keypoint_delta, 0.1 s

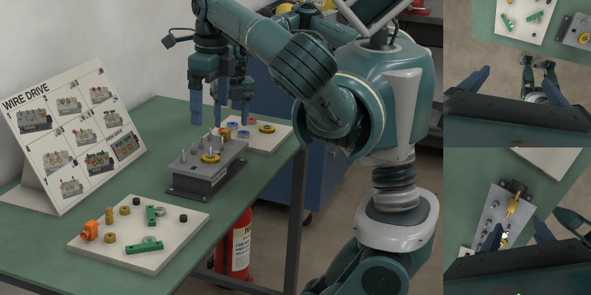R 42 668 1648, -1 100 0, 96 1 27, 63. L -11 471 1228, 0 100 0, 42 0 91, 110. Base. Camera 791, 1 41 91, 100 -3 0

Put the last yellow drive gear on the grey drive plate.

R523501547502501499501499500 L500500500500499501500499501 B500500500
